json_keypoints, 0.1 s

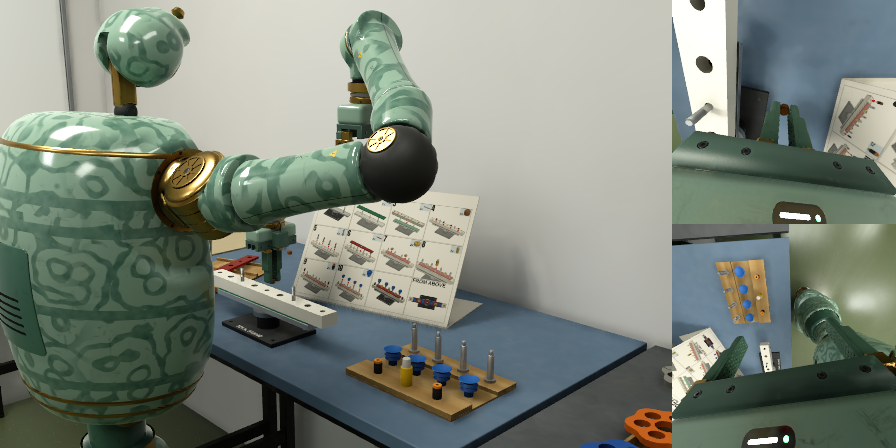R 288 -338 388, 0 0 -100, -99 -17 0, 110. L 481 175 80, 0 0 -100, 100 0 0, 13. Base. Camera -510 -1134 586, 66 72 -23, 74 -67 -1
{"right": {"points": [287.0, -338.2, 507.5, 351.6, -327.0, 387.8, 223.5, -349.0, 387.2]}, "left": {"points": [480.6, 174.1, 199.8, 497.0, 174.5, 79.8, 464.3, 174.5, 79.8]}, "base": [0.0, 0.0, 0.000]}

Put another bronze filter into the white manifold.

{"right": {"points": [287.1, -338.5, 507.5, 351.6, -327.2, 387.8, 223.5, -349.1, 387.3]}, "left": {"points": [466.0, 146.8, 240.9, 475.1, 147.0, 120.8, 455.1, 147.0, 121.0]}}
